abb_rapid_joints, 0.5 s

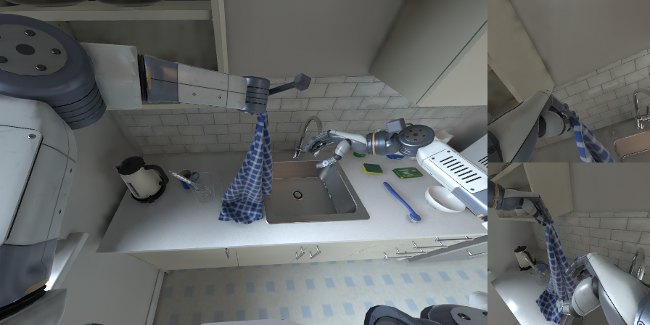R joints 36 72 -35 90 125 -55 -7, 459 -239 1355, -13 70 -70, 96 27 9, 50, tips 15 14 124, 21 79 126, 4 79 126, -12 80 122, -28 81 109. L joints 118 5 -117 85 55 -57 112, 586 -78 1445, 39 -23 -89, -92 -14 -37, 0, tips 15 -46 125, 28 -50 126, 3 -49 126, -13 -47 122, -28 -49 109. Torso joints 932. Head -3 48. Camera 118 -4 1722, 66 -3 -75, -5 -100 0
T_ROB_R: MoveAbsJ [35.7,72.1,-34.7,89.7,125.4,-55.4,-7.2], vmax, fine, tool0;
T_ROB_R: g_MoveTo 49.9;
T_ROB_R: Set_thumb [15.0,14.1,124.3];
T_ROB_R: Set_index [20.8,79.0,125.6];
T_ROB_R: Set_middle [4.2,79.1,125.8];
T_ROB_R: Set_ring [-12.3,79.8,121.8];
T_ROB_R: Set_little [-27.9,81.4,109.4];
T_ROB_L: MoveAbsJ [117.9,4.8,-117.2,85.0,55.0,-56.6,112.1], vmax, fine, tool0;
T_ROB_L: g_MoveTo 0.0;
T_ROB_L: Set_thumb [15.0,-46.4,124.5];
T_ROB_L: Set_index [28.1,-50.4,125.7];
T_ROB_L: Set_middle [3.1,-48.6,126.1];
T_ROB_L: Set_ring [-12.6,-46.7,121.9];
T_ROB_L: Set_little [-27.9,-49.4,109.4];
Set_torso [932.4];
Set_head [-2.7,48.5];

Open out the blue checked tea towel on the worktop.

T_ROB_R: MoveAbsJ [35.6,72.2,-34.7,89.7,125.5,-55.3,-7.3], vmax, fine, tool0;
T_ROB_R: g_MoveTo 50.2;
T_ROB_R: Set_thumb [15.0,13.9,124.3];
T_ROB_R: Set_index [20.8,79.0,125.5];
T_ROB_R: Set_middle [4.1,79.2,125.7];
T_ROB_R: Set_ring [-12.3,80.0,121.8];
T_ROB_R: Set_little [-28.0,81.0,109.6];
T_ROB_L: MoveAbsJ [111.6,4.2,-117.0,82.9,44.7,-55.8,114.6], vmax, fine, tool0;
T_ROB_L: Set_thumb [18.0,-69.7,113.8];
T_ROB_L: Set_index [19.2,-35.6,119.1];
T_ROB_L: Set_middle [4.6,-40.1,121.5];
T_ROB_L: Set_ring [-12.5,-47.5,121.8];
